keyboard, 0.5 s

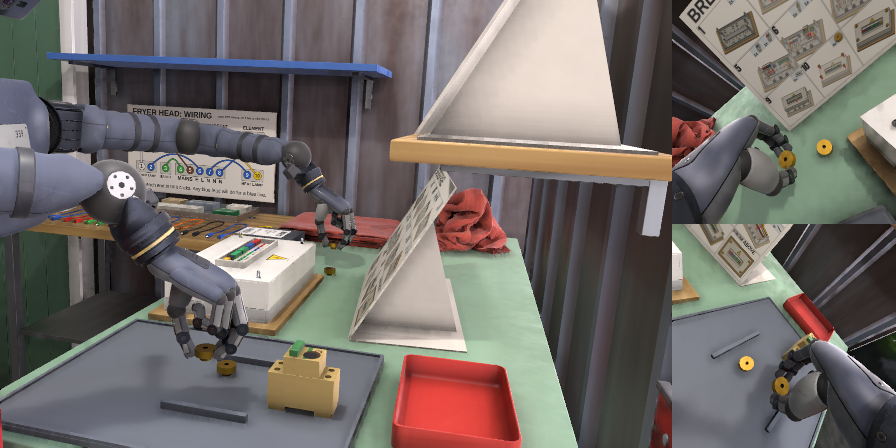R -146 300 683, 0 100 0, 99 0 13, 20, tips 15 27 124, 23 62 125, 7 63 125, -10 41 60, -22 40 55. L 10 308 1337, 0 100 0, -98 0 22, 21, tips 15 -30 124, 23 -66 125, 6 -66 125, -10 -42 58, -22 -41 52. Base. Camera 1192, 1 19 98, 100 -5 0

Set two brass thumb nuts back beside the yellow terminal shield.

R> r15 w2 q7 x15 L> r9 q6 x15
